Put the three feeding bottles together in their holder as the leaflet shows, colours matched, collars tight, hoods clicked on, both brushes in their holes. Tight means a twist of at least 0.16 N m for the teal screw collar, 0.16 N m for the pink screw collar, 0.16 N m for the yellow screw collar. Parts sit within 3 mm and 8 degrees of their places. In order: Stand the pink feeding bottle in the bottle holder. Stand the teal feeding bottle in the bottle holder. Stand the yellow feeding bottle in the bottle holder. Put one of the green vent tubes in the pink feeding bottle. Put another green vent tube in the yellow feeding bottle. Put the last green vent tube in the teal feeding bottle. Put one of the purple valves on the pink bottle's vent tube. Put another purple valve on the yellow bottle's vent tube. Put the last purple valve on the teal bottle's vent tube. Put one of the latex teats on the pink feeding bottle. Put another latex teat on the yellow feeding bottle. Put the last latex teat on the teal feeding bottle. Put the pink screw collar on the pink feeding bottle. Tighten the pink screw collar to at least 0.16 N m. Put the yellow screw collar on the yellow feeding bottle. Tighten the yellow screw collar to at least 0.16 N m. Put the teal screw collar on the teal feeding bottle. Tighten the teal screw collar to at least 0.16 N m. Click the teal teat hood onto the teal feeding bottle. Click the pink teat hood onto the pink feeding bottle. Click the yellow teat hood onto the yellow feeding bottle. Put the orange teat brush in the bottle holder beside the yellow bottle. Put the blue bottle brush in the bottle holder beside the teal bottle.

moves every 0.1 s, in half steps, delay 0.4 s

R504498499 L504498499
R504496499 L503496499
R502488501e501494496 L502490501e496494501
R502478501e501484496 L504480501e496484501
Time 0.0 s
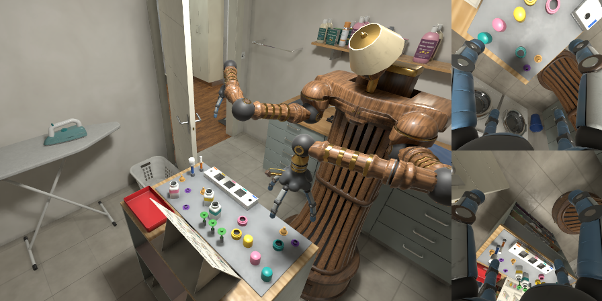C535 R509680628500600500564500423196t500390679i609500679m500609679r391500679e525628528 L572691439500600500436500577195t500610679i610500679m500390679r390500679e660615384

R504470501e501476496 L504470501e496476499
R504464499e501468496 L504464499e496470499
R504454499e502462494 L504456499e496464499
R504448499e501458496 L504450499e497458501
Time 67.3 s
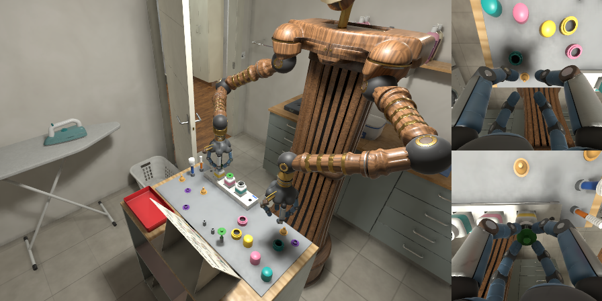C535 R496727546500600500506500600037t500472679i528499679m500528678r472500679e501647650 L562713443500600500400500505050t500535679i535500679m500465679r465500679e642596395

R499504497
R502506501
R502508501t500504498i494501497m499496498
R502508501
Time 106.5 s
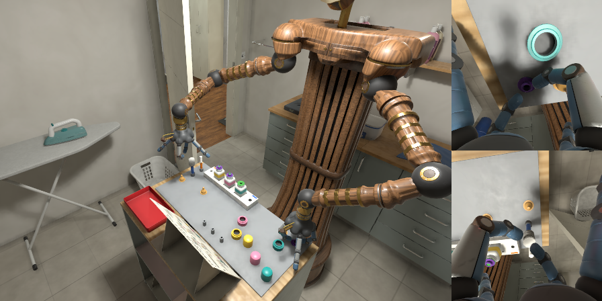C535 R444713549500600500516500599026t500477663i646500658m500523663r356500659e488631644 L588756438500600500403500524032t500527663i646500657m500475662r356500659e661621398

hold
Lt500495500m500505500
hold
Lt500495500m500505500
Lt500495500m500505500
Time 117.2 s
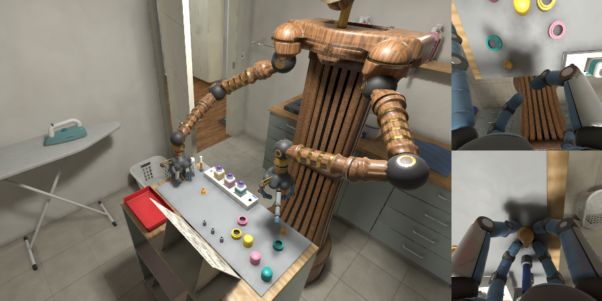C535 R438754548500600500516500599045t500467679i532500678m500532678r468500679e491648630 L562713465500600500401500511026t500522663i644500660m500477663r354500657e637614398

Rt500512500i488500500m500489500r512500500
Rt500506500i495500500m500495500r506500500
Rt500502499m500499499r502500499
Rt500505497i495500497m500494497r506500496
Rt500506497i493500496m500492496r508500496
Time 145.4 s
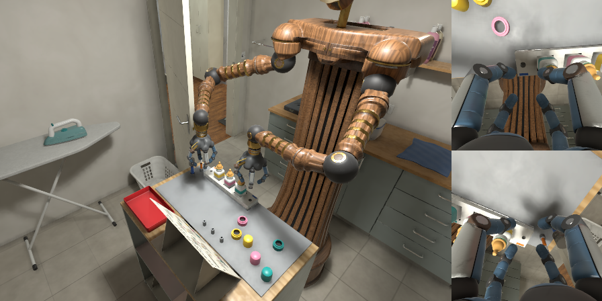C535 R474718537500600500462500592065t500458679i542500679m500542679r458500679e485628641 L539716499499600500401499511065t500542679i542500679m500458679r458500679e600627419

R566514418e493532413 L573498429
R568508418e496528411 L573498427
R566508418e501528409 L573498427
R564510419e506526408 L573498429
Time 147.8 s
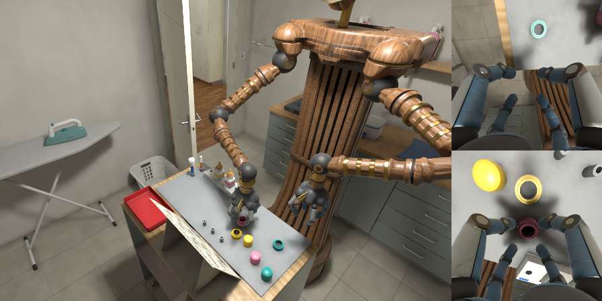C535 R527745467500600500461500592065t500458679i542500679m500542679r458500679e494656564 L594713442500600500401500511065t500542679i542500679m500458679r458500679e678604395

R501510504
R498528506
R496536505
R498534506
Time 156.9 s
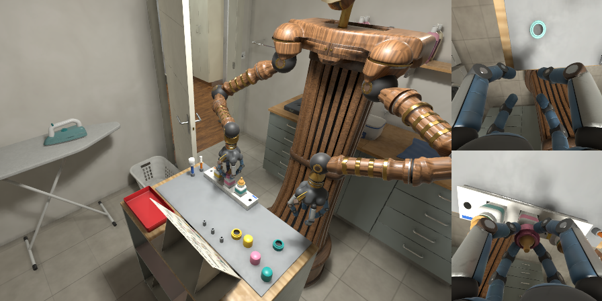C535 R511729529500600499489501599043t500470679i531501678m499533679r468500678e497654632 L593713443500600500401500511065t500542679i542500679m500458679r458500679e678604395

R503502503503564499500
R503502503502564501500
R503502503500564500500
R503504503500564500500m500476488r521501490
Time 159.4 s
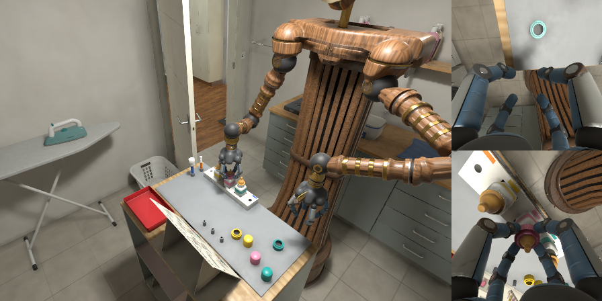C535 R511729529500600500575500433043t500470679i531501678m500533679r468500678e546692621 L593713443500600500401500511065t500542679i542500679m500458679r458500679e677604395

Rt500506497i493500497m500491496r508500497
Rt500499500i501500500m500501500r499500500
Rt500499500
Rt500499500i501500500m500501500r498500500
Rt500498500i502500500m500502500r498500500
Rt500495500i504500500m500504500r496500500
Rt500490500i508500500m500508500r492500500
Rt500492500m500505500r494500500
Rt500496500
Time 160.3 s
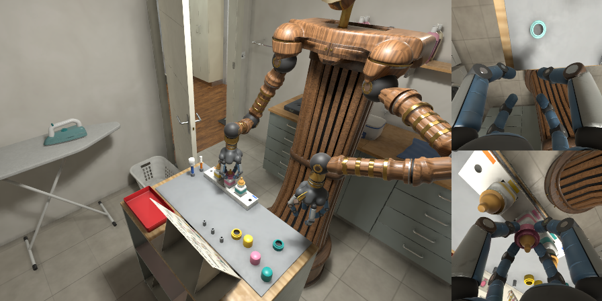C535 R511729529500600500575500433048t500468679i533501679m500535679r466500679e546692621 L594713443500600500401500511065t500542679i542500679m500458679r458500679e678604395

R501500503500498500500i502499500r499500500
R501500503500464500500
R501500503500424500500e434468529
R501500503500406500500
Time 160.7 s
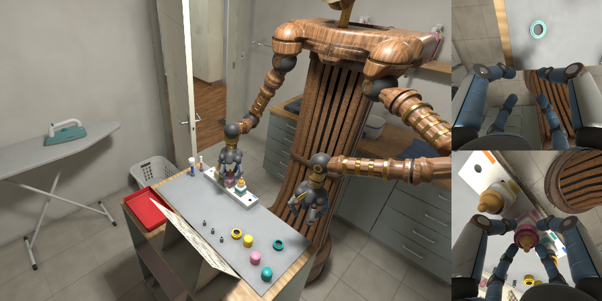C535 R511729529500600500575500433062t500459679i539501679m500541679r460500679e546692621 L593713443500600500401500511065t500542679i542500679m500458679r458500679e678604395

R501498503499402497500e414448532
R501498503499402497500
R501498503498402499500e417438523
R501498503498402499500
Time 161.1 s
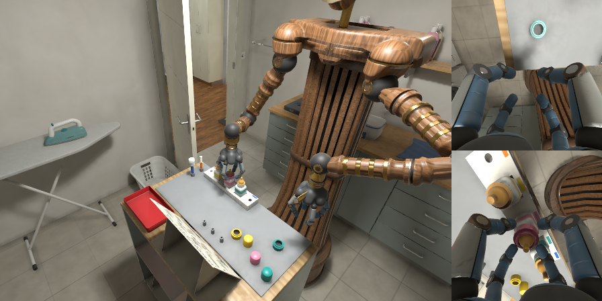C535 R511729529500600501591501458063t500459679i541500679m500541679r459500679e539689624 L594713443500600500401500511065t500542679i542500679m500458679r458500679e678604395

R501498503499402497500e421434512
R501498503499402497500
R501500503499402497500e427428501
R501500503499402497500
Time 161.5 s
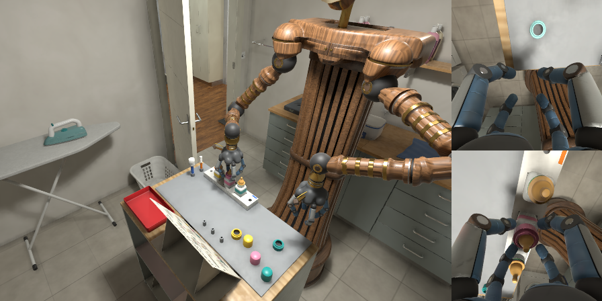C535 R511729529499600501595500531063t500459679i541500679m500541679r459500679e519676631 L593713443500600500401500511065t500542679i542500679m500458679r458500679e677604395

R502498501498402499500e435428491
R501498503498402499500
R501498503499404497500e445428482
R501498503499404497500
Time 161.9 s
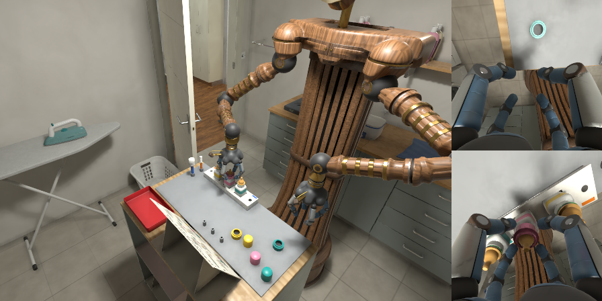C535 R511729529500600501538499592063t500459679i541500679m500541679r459500679e498656632 L593713443500600500401500511065t500542679i542500679m500458679r458500679e678604395

R501498503499404497500e453428472
R501498503501402498500
R502498501500402500500e460430464
R500498500498404499500
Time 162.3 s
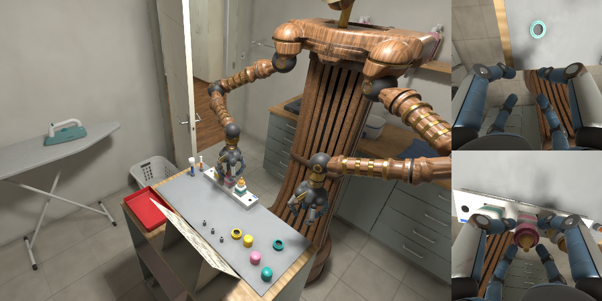C535 R511729529500600500464499593063t500459679i541500679m500541679r459500679e485639628 L593713443500600500401500511065t500542679i542500679m500458679r458500679e678604395

R501498503499404497500e469432463
R501498503501402498500
R501498503500402500500
R502498501501404498500e478436449
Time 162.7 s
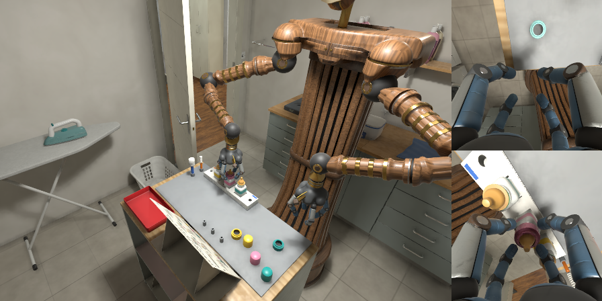C535 R511729529499600500410499543063t500459679i541500679m500541679r459500679e476623620 L593713443500600500401500511065t500542679i542500679m500458679r458500679e678604395

R502498501501406498500
R501498503500436500500
R501498503
hold
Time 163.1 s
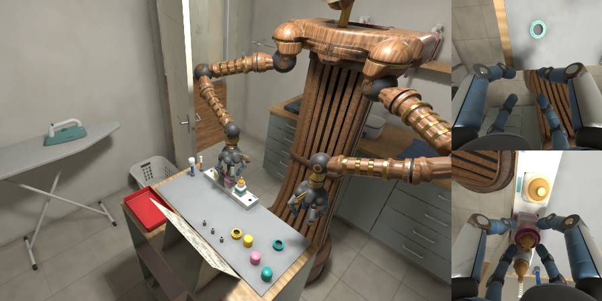C535 R511729529499600500402499478063t500459679i541500679m500541679r459500679e471611612 L593713443500600500401500511065t500542679i542500679m500458679r458500679e678604395

hold
hold
R501500503500500500500
Rt500505500i496500500m500495500r504500500
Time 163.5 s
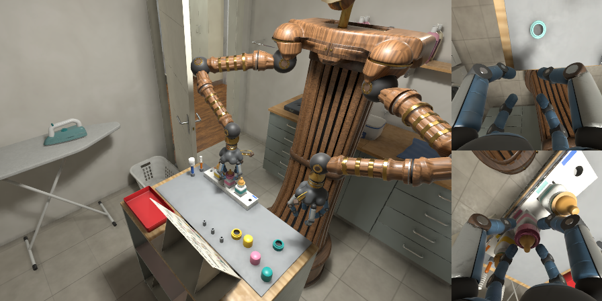C535 R511729529499600500423500436063t500459679i541500679m500541679r459500679e469602605 L593713443500600500401500511065t500542679i542500679m500458679r458500679e678604395

R502498501t500510500i490500500m500489500r510500500
Rt500512500i488500500m500488500r512500500
Rt500501499i498500499m500498499r502500499
Rt500504498i494500497m500492496r506500497
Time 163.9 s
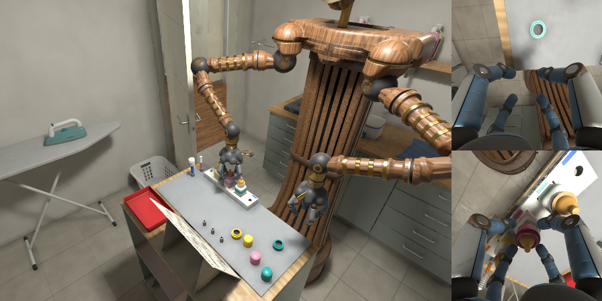C535 R511729529500600500423500436063t500459679i541500679m500541679r459500679e469602605 L593713443500600500401500511065t500542679i542500679m500458679r458500679e678604395

Rt500510495i486500493m500484492r513500493
Rt500515493i479500490m500478489r520500490
Rm501480490r519500491
R501500503500516500500
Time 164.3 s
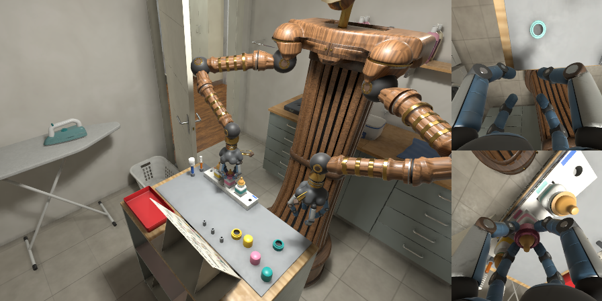C535 R511729529500600500423500436048t500467679i534500679m500534679r466500679e469602605 L593713443500600500401500511065t500542679i542500679m500458679r458500679e678604395

R501500503500556500500r518500492e510542531
R501500503500590500500
R501500503500602500500
R501500503499602502500e527576548
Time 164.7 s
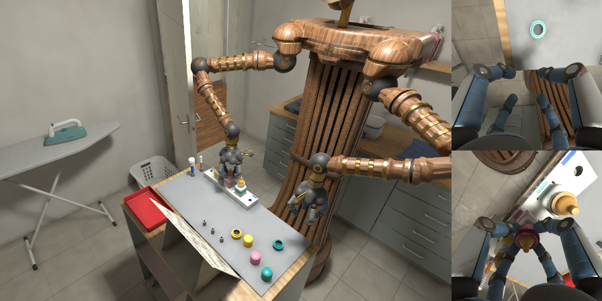C535 R511729529500600500422500438044t500469678i532500678m499532678r468500677e469602605 L593713443500600500401500511065t500542679i542500679m500458679r458500679e678604395

R502500501499602502500
R502500501500604500500
R501500503500602500500e540576536
R501500503501602503500
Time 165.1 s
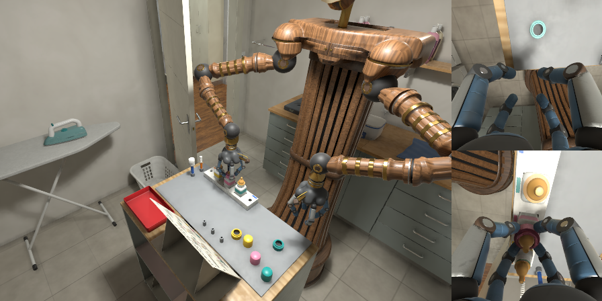C535 R511729529500600501400500500044t500469678i532499678m500532678r469500677e472614614 L593713443500600500401500511065t500542679i542500679m500458679r458500679e678604395

R503500503501602503500e548580526
R503500503501602503500
R501500503502602501500e555578518
R502500501502602501500
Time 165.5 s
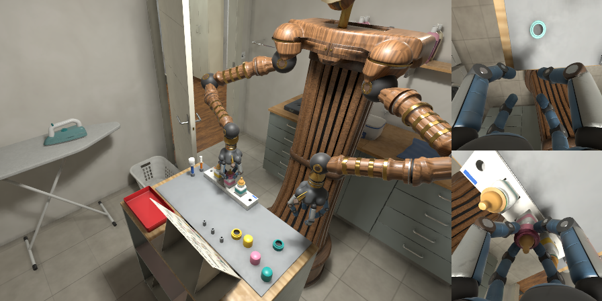C535 R511729529501600500430501572044t500469678i532499677m500532678r468500677e480631624 L593713443500600500401500511065t500542679i542500679m500458679r458500679e678604395

R504500501501602503500e564580506
R503500503501602503500
R503500503502602501500e572578496
R502500501502602501500
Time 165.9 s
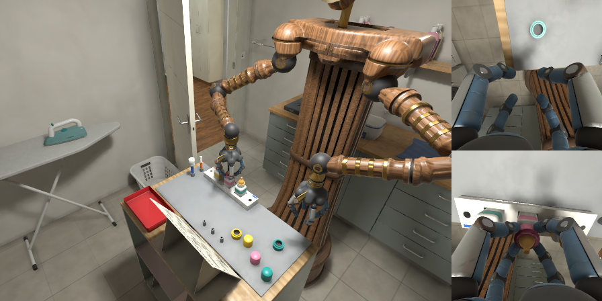C535 R511730529501600500512500599044t500469678i532499677m500532678r469500677e495652632 L593713443500600500401500511065t500542679i542500679m500458679r458500679e678604395

R504500501502602501500e581574483
R504500501502592501500e567558480
R504500501502570501500e522520487
R504500501502552501500e483490494
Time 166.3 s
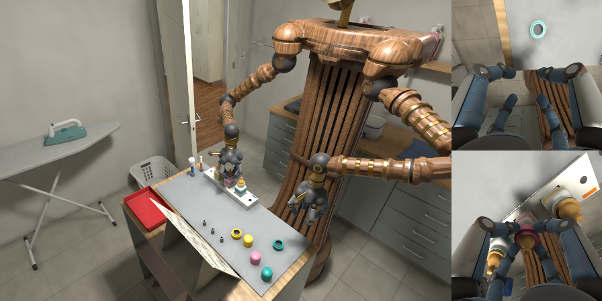C535 R511730529500600499580500560044t500469678i532499677m500532678r469500677e512669633 L593713443500600500401500511065t500542679i542500679m500458679r458500679e678604395

R501500503503542499500e467478498
R501500503501540498500i482501491m500481491e464474500
R501500503500540500500e464472500
R503498503500538500500e464472500
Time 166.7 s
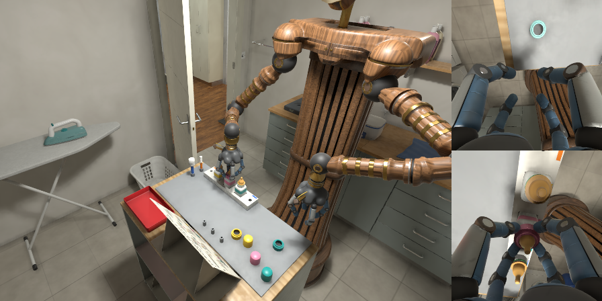C535 R511730529499600500600501507044t500469678i532499678m500532678r469500677e519675632 L594713443500600500401500511065t500542679i542500679m500458679r458500679e678604395

R503498503501538498500e465472498
R503498503501538498500e465470496
R501498503501538498500e469472497
R503500503501540498500e492494497
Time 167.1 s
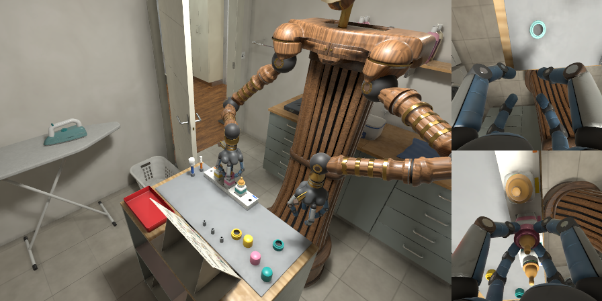C535 R511730529499600500598501480044t500469678i532500678m500532678r468500677e513671632 L593713443500600500401500511065t500542679i542500679m500458679r458500679e678604395

R503500503501540498500i480503491m497481491r516497493
R503498503500534500500i480505491m495480491e508510496
R503498503500488500500i479508490m491480491r515493493e491492497
Ri480510491m490480491r515490493
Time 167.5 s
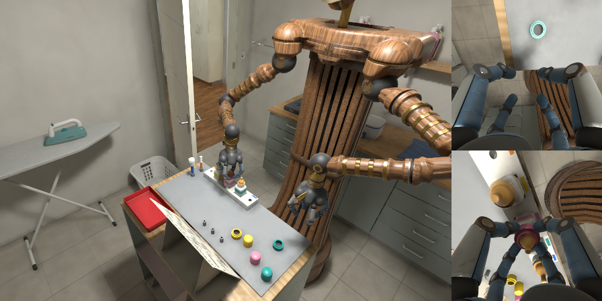C535 R511730529499600500588501452044t500469678i533498678m502532678r469502677e506665633 L593713443500600500401500511065t500542679i542500679m500458679r458500679e678604395

Ri482508491r517491492
R502498501500502500500
hold
Rt500508497i491504496m497489495r511496496
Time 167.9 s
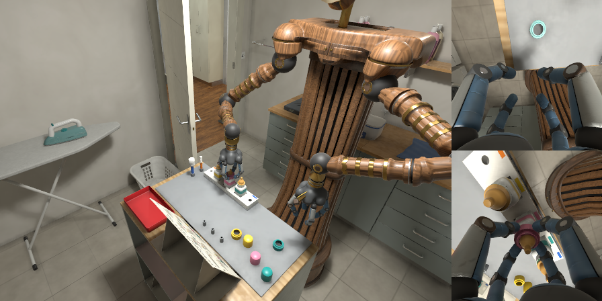C535 R511730529499600500585501448045t500468678i531498677m501532678r468503677e507665633 L593713443500600500401500511065t500542679i542500679m500458679r458500679e678604395

Rt500501500i499500500m500499500r501500500
Rt500499500i501500500m500501500r499500500
Rt500499500i501500500m500502500r499500500
R501486503501490498500t500498499i502501499r498500499
R500458500501466498500t500498500i502501500m499502500r498500500
R500436487500450500500t500493500i508501500m499507500r493499500
R505426463500444500500i508501501r494498501
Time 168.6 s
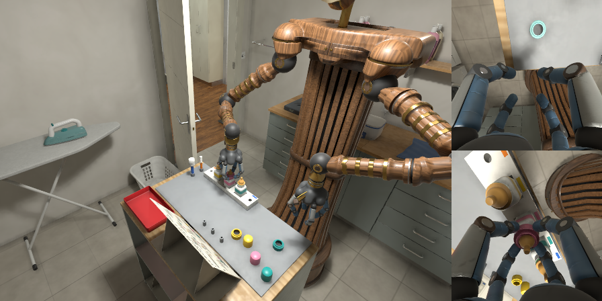C535 R511730529499600500585501448049t500466679i533497678m501534679r465503678e507665633 L593713443500600500401500511065t500542679i542500679m500458679r458500679e678604395

R507436439500442500500i507502501
R509462416500442500500r498498501
R510484402501444498500t500499500e454474387
R510492397498444499500m500501500e464476387
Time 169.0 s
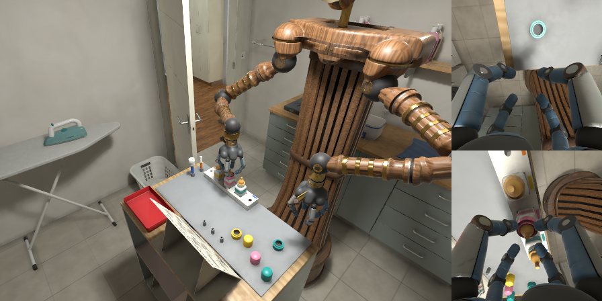C535 R511720526499600500597501474057t500462678i537498678m500538678r461502678e499658631 L593713443500600500401500511065t500542679i542500679m500458679r458500679e678604395

R509498399498444499500e471472392
R510504402498444499500e479470393
R510512403497444501500e487472395
R507524405497444501500e496476401
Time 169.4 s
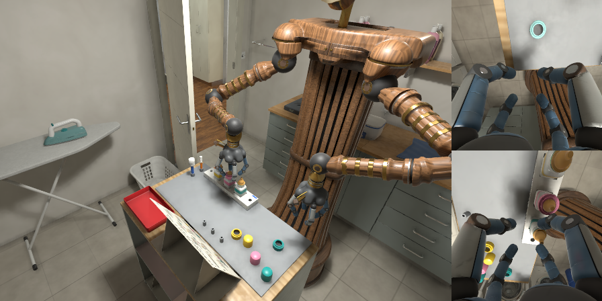C535 R513712507500600501598500518064t500459678i542500679m500542679r458500679e486650610 L593713443500600500401500511065t500542679i542500679m500458679r458500679e677604395

R507538409496442499500e504482408
R507550417496442499500e511490417
R506560424496444501500
R504568429496444501500
